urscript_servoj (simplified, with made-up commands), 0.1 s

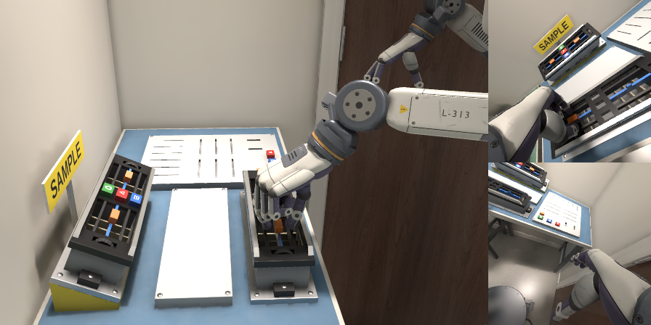R joints 15 12 -49 126 22 -94 21, 332 44 138, -20 2 -98, 71 69 -13, 96, tips 15 -12 123, 21 106 124, 4 106 125, -13 107 122, -28 104 102. L joints -56 7 48 127 20 -54 37, 133 543 65, 1 2 -100, -50 -87 -2, 11, tips 15 -29 124, 15 -65 125, 6 -43 74, -9 -40 66, -21 -39 59. Torso joints 830. Base. Camera -352 943 470, 74 -51 -44, -56 -83 1
right: servoj([0.2667, 0.2083, -0.8621, 2.1991, 0.3865, -1.6447, 0.3607])
right: rq_move(0)
right: set_thumb([0.015, -0.012, 0.123])
right: set_index([0.021, 0.106, 0.124])
right: set_middle([0.004, 0.106, 0.125])
right: set_ring([-0.013, 0.107, 0.122])
right: set_little([-0.028, 0.104, 0.102])
left: servoj([-0.9695, 0.1198, 0.8404, 2.2179, 0.3449, -0.9422, 0.6406])
left: rq_move(227)
left: set_thumb([0.015, -0.029, 0.124])
left: set_index([0.015, -0.065, 0.125])
left: set_middle([0.006, -0.043, 0.074])
left: set_ring([-0.009, -0.040, 0.066])
left: set_little([-0.021, -0.039, 0.059])
set_torso([0.830])
set_base([0.000, 0.000, 0.0000])

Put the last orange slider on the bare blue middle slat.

left: servoj([-0.9833, 0.1343, 0.8707, 2.2812, 0.3685, -1.0061, 0.6569])
left: rq_move(234)
left: set_thumb([0.015, -0.033, 0.123])
left: set_index([0.015, -0.061, 0.124])
left: set_ring([-0.009, -0.040, 0.065])
set_base([0.000, 0.000, -0.0001])
